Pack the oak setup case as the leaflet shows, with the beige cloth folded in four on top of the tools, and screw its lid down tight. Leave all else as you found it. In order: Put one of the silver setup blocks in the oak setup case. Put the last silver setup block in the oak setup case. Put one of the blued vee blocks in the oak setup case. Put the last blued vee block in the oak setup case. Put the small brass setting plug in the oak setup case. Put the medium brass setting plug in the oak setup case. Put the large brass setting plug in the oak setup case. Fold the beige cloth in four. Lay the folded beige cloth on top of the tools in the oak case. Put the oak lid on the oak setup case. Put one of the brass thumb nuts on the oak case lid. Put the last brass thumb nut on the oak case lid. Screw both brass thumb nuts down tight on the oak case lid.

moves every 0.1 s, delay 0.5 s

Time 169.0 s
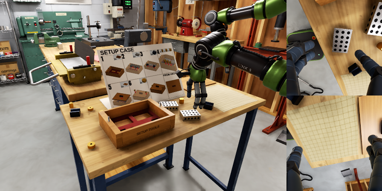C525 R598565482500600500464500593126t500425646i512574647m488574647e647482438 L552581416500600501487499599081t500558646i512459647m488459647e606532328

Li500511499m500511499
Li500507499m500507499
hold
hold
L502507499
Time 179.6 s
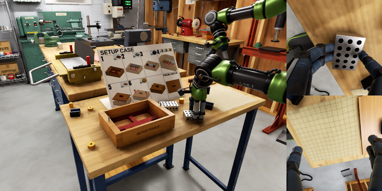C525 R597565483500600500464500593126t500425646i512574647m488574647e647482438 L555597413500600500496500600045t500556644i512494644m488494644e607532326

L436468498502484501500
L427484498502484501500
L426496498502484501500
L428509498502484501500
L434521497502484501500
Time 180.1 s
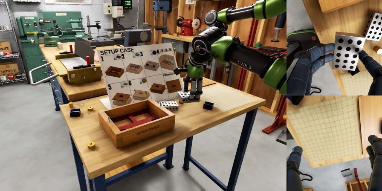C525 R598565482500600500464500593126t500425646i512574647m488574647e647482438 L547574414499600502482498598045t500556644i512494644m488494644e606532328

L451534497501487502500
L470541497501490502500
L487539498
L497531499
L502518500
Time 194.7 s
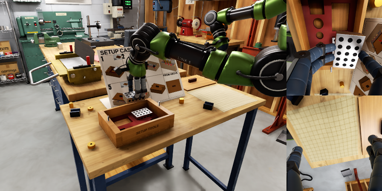C525 R597565483500600500464500593126t500425646i512574647m488574647e647482438 L493574408499600505455495589045t500556644i512495643m488495644e579529349

L503505500
hold
L502498499500500501500
hold
hold
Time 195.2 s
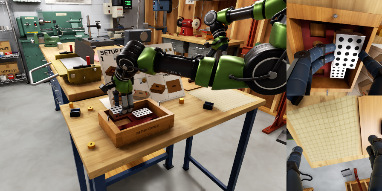C525 R597565483500600500464500593126t500425646i512574647m488574647e647482438 L483586401499600505447495585045t500556644i512495643m488495644e573528348

L501498500
L501500500501500500500
L501502501502500499500
L501503501
L501503501502501499500
L501504500502501499500
L501504500502500498500
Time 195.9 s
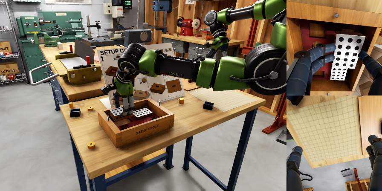C525 R597565483500600500464500593126t500425646i512574647m488574647e647482438 L483587401498600505447495585045t500556644i512495643m488495644e573528348

L501504499503500498500
L501504498505500499500
L501504497505500500500
L501504498
L502503498
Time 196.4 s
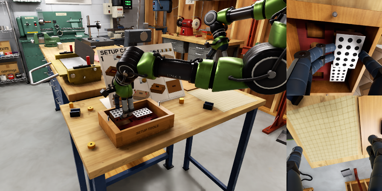C525 R597565483500600500464500593126t500425646i512574647m488574647e647482438 L483590402500600507448494585045t500556644i512495643m488495644e572528348

L502502499
L501500498
L501499496
L500498495499500500500
L501499497496500500500
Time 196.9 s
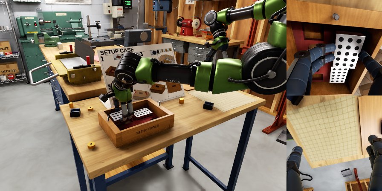C525 R597565483500600500464500593126t500425646i512574647m488574647e647482438 L483592402502599512448491585045t500556644i512495643m488495644e572528348

L501499500493500501500
L501501500493500502500
L501501500495500503500
L501502500
L502502500500500502500
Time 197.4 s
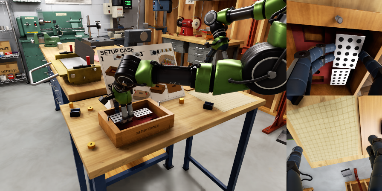C525 R597565483500600500464500593126t500425646i512574647m488574647e647482438 L483594401502599511448492585045t500556644i512495643m488495643e571528348

L501502499
hold
L501498499
hold
hold
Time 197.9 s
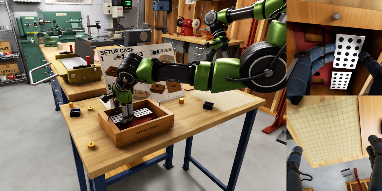C525 R597565483500600500464500593126t500425646i512574647m488574647e647482438 L483595401500600504448497585044t500556644i512495643m488495643e571527349

Lt500511499i500489503m500491502
Lt500517498i500485504m500488502
Lt500519496i500485504
L502500499t500511498i500491502
Lt500507498i500501500m500501500
Lt500503499i500505499
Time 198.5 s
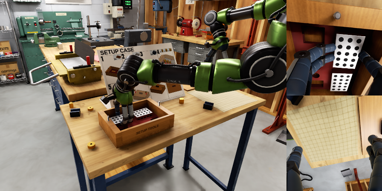C525 R597565483500600500464500593126t500425646i512574647m488574647e647482438 L483596401499600504448496585045t500557644i512495643m488495643e572527349

Lt500499499m500504500
Lt500496499i500504499
Lt500495499
Lt500496500
hold
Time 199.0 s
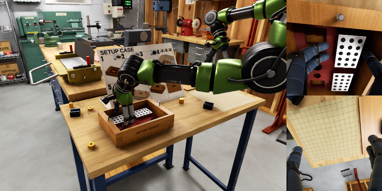C525 R598565482500600500464500593126t500425646i512574647m488574647e647482438 L483596401499600504448496585067t500567644i512482647m488484645e572527349

Lt500499501
Lt500499502i500501501m500500501
hold
hold
L501500499
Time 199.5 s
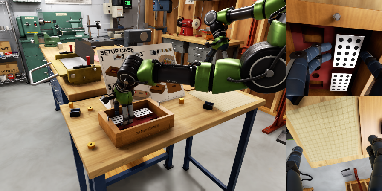C525 R597565483500600500464500593126t500425646i512574647m488574647e647482438 L483596401499600504448496585056t500560643i512486646m488488645e572527349

hold
L501500499t500499500
Lt500498501
Lt500497501
L502499499t500496501
Lt500496501
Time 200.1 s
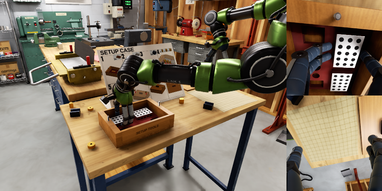C525 R597565483500600500464500593126t500425646i512574647m488574647e647482438 L483596401499600504448496585056t500560645i512487647m488487646e572527349

R501502501503497502500t500508500i500492500m500492500 L503494498
R499508507508491506500t500512500i500488500m500488500 L504484497t500496500
R499512511514484510500t500511500i500489500m500489500 L504469499499500500500
R502512513519478513500t500510499i500490499m500490499 L504456504t500498499
R507508510522473514500t500511500i500489500m500489500 L502450517499501500500t500502499
R512501506525470513500t500511500i500489500m500489500 L500452533498501500500t500503500
R515499504522467507500t500502500i500498500m500498500 L499461541498501500500
R513501507516464497500t500512500i500491500m500491500 L499472538498501499500
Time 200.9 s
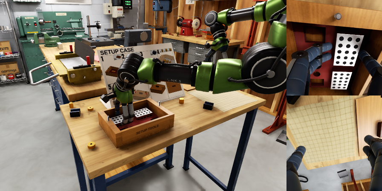C525 R597567485496600505459494591113t500434646i512564647m488564647e648485437 L483593401499600504448496585052t500557646i512487647m488487646e572528349

R511505512511461489500t500504500i500496500m500496500 L499483526
R510509513507458485500t500511500i500492500m500492500 L499491513499501500500
R512510511505456484500t500500499i500499500m500499500
R515510509504455485500t500498500i500501500m500501500 L502498500
R517509507503453486500
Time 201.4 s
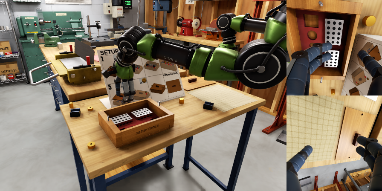C525 R600569489473592529430460559089t500446646i512552647m488552647e661510421 L484575412499600502449498586054t500558645i512487647m488487646e570526352

R519510505501452486500t500498500
R520510503500451487500
R521511503498451488500
R522511501497450490500
R524511499495450491500
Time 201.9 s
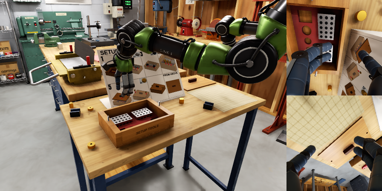C525 R605574494476595519403477492079t500452646i512548647m488548647e661511420 L483572417499600501450499586054t500558646i512487647m488487646e567525356

R525510497494452492500
R525509496494455493500
R521507495495463495500
R516505496496472497500
R511503497497482498500
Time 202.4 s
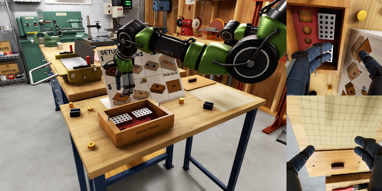C525 R613578495485599502426490433080t500451645i512548647m488548647e665514418 L483572417499600501450499586054t500558646i512487647m488487646e567525356

hold
hold
R502499499
hold
hold
